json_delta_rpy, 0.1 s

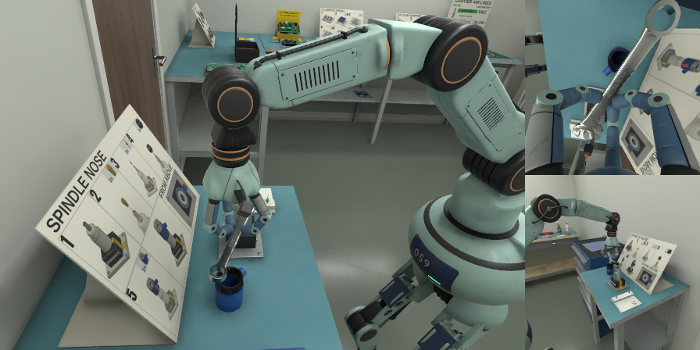R 597 -42 143, -2 4 -100, 83 -56 -4, 10, tips 0 -24 133, 7 4 132, -6 4 132. Camera 735 379 553, -34 -77 -54, -93 37 7

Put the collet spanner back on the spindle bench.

{"arm": {"position": {"x": -13.4, "y": 2.3, "z": -4.5}, "rotation": {"roll": -0.5, "pitch": -0.5, "yaw": 1.8}, "grip": 0.00}}
